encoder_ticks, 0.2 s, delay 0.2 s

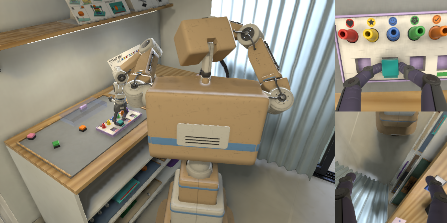R joints 139 -15 -121 56 -85 61 61, 406 -51 1080, 0 0 -100, 0 100 0, 126, tips 0 -74 146, 0 74 147. L joints 115 -6 121 131 48 -8 -53, 268 472 824, 7 16 -99, 91 -42 0, 24, tips 0 19 146, 0 -22 146. Torso joints 432. Base. Camera -800 24 1600, 83 13 -54, 14 -99 -2
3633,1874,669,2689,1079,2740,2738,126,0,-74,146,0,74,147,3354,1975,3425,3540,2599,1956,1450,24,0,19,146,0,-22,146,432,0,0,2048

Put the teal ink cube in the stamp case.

3631,1874,670,2689,1079,2738,2739,126,0,-74,146,0,74,147,3350,1987,3442,3539,2586,1937,1448,9,0,3,140,0,3,136,432,0,0,2048
